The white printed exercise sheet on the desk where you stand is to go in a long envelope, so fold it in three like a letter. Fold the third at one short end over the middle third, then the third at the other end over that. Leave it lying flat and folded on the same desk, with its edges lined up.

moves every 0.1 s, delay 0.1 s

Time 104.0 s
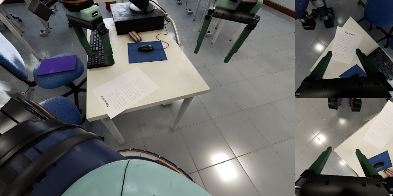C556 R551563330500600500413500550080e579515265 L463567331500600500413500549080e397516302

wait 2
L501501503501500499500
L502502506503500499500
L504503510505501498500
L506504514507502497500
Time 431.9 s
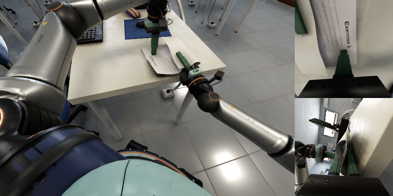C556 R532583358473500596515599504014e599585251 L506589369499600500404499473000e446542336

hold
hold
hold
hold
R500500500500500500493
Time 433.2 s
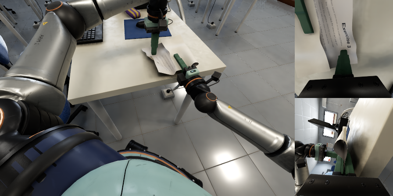C556 R530583357473501596513599503002e599585251 L507589369499600500404499473000e446542336

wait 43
L501485500
L503469500
L504457501
L505455502501500500500e512470494
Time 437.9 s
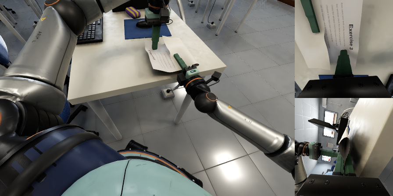C556 R530583357473501596513599503002e598585251 L507578369499600499404499473000e449537336

L513454506503500498500
L520457510505500497500
L526467513506500496500
L527476513507500496500
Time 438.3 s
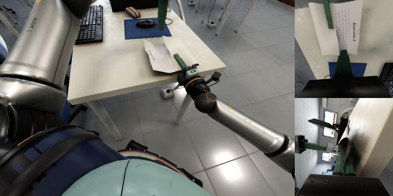C556 R530583357473501596513599503002e598585251 L516559373503600505404505474000e459525332

L517487508505500497500
hold
L500500501
R500500500
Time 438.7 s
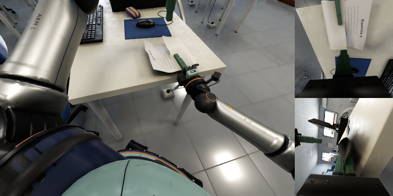C556 R530584357473501596513599503002e598585251 L520556375506599510404508474000e463524331

R500500500501500499500
R499500500502500494500
R499500500503500488500
R499499500505500484500
R499500499505500483500
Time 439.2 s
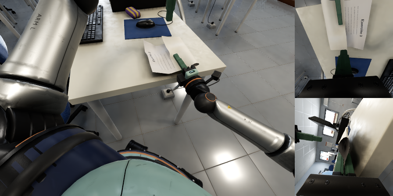C556 R530583357473500596525597507002e599583252 L520556375506599510404508474000e463524331

R499500499505500482500
R498499500506500480500
R498500500506500479500
R497500499506500478500
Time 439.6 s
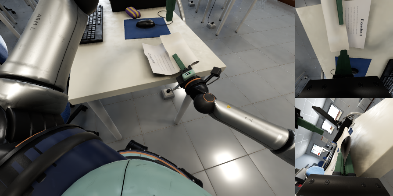C556 R529583357473500596552584515002e600577254 L520556375506599510404508474000e463524331

R497499499506500478500
R496498499506500477500
R496499499507500476500
R496500499507500475500e499479509
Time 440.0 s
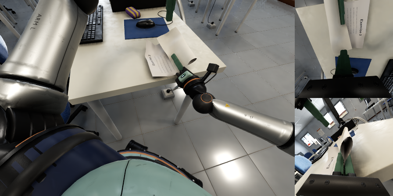C556 R528582356473500596577560521002e601571257 L520556375506599510404508474000e463524331

R496500499507500475500
R495500498506500475500
R495500498507500474500
R496500499507500476500
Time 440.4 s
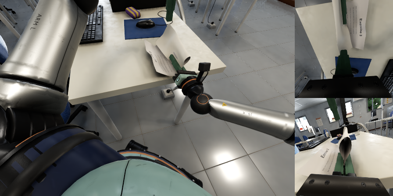C556 R526582356473500596594523526002e599562261 L520556375506599510404508474000e463524331

R498499500504500485500
R499500500501500495500
hold
R500500500
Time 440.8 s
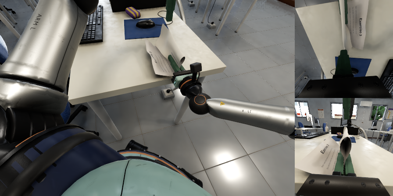C556 R525583356473500596596504527002e598559262 L520556375506599510404508474000e463524331

hold
hold
R500499500
hold
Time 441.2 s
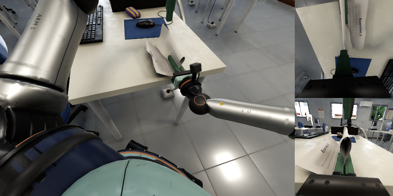C556 R525582356473500596596504527002e598559262 L520556375506599510404508474000e463524331

hold
hold
L492502500503500500500
L484506500505500501500
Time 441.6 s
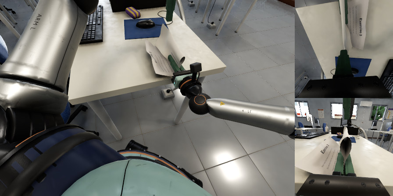C556 R525582356473500596596504527002e598559262 L519557375506599512404509474000e461524332

R499500500 L480510500506500501500
L482514500505500500500
L488519500501500500500
L497524500497500501500
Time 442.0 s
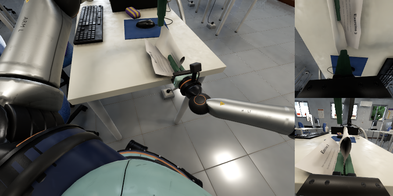C556 R525582356473500596596504527002e599559263 L511563375505598518404510474000e450528334

L501526500496500501500
L502526500496500501500
L505525501496500501500
L509524502495500502500
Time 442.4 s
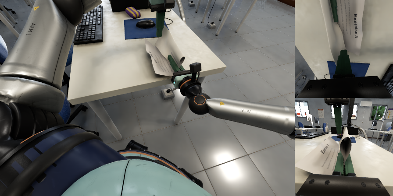C556 R525582356473500596596504527002e598559263 L512574376503599512404506474000e451533335

L508524503496500502500
L506524502498500502500
L503523501499500502500
L502519500
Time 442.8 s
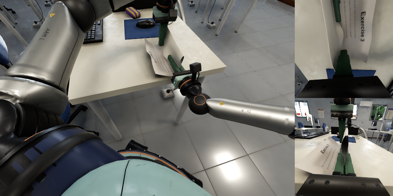C556 R525582356473500596596504527002e598559263 L515585376500600507404502473000e456537336

L501512500
hold
L500501500
hold
hold
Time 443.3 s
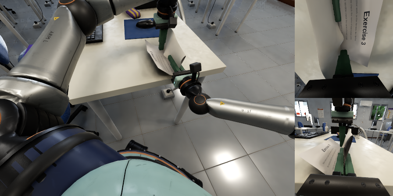C556 R525582356473500596596504526002e598559263 L515587376500600508404502473000e456538336

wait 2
R499500499502500494500 L500499500501500497500
R498500499503500489500 L500497500501500494500
R497500499504499487500 L499498500502501491500
R497501499504499487500 L500500500503501488500
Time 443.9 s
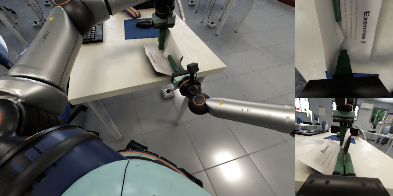C556 R525582355473500596596490527002e598556264 L515587376508599510404510474000e450539336

R497501499504500486500 L500501500504501486500
R497501499504500485500e493488506 L500501499504502485500
R497501499504500485500 L499501499503502484500
R497501500504500485500 L499500499503501484500
